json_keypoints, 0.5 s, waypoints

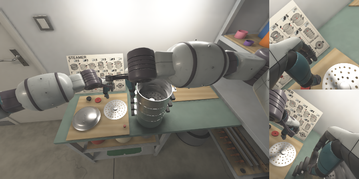R 555 -48 280, 0 0 -100, 100 -3 0, 29, tips 21 24 153, 22 90 155, 9 56 79. L 712 99 106, 0 0 -100, -97 26 0, 48, tips 21 -24 154, 33 -92 155, 9 -92 154. Base. Head -8 47. Camera 183 -11 683, 68 -9 -73, -14 -99 0
{"right": {"points": [554.9, -48.6, 399.6, 531.1, -47.6, 279.5, 579.7, -48.9, 279.7], "thumb": [21.3, 24.2, 153.0], "index": [21.9, 90.2, 154.5], "middle": [8.7, 56.1, 78.6]}, "left": {"points": [712.1, 99.3, 225.9, 679.2, 108.0, 106.0, 744.4, 90.4, 105.8], "thumb": [21.2, -24.1, 153.6], "index": [33.5, -91.8, 154.8], "middle": [8.9, -92.1, 154.5]}, "base": [0.0, 0.0, 0.000], "head": [-0.139, 0.821]}

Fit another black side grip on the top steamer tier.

{"right": {"points": [555.1, -48.5, 398.6, 530.2, -47.6, 278.5, 580.6, -49.0, 278.6], "thumb": [21.3, 23.1, 153.0], "index": [21.9, 91.3, 154.6], "middle": [8.7, 56.2, 78.5]}, "left": {"points": [712.8, 99.2, 225.5, 679.9, 107.8, 105.6, 744.9, 90.3, 105.4], "thumb": [21.4, -23.8, 153.6], "index": [33.4, -91.7, 154.7]}, "base": [-0.1, 0.1, 0.000]}
